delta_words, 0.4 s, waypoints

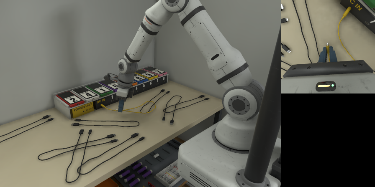R -95 554 999, -17 98 2, 13 0 99, 9. Base. Camera 600, 0 43 90, 100 0 0

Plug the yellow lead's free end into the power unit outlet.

R left 108 down 6 near 22 cw 27 close 9 B500500500
